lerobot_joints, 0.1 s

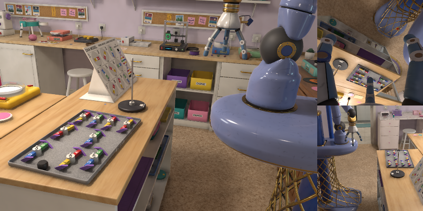R joints -5 -11 -61 131 -12 55 -139, 198 -256 1078, 0 0 -100, 0 100 0, 142, tips 0 -82 147, 71 41 147, -71 41 147. Torso joints 591. Base. Camera 248 817 1270, 17 -91 -38, -98 -20 4
{"j1.pos": -4.7, "j2.pos": -10.9, "j3.pos": -60.7, "j4.pos": 130.8, "j5.pos": -11.6, "j6.pos": 55.2, "j7.pos": -138.9, "grip.pos": 100, "thumb_x.pos": 0.0, "thumb_y.pos": -81.8, "thumb_z.pos": 146.7, "index_x.pos": 70.8, "index_y.pos": 40.7, "index_z.pos": 146.7, "middle_x.pos": -70.7, "middle_y.pos": 40.7, "middle_z.pos": 146.7, "t1.pos": 590.8, "forward.pos": 0.0, "left.pos": 0.0, "turn_left.pos": 0.0}

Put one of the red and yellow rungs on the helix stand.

{"j1.pos": -4.7, "j2.pos": -10.8, "j3.pos": -60.8, "j4.pos": 130.7, "j5.pos": -11.5, "j6.pos": 55.2, "j7.pos": -139.0, "grip.pos": 100, "thumb_x.pos": 0.0, "thumb_y.pos": -81.8, "thumb_z.pos": 146.7, "index_x.pos": 70.7, "index_y.pos": 40.7, "index_z.pos": 146.8, "middle_x.pos": -70.7, "middle_y.pos": 40.7, "middle_z.pos": 146.8, "t1.pos": 590.8, "forward.pos": 19.4, "left.pos": -1.1, "turn_left.pos": 0.0}
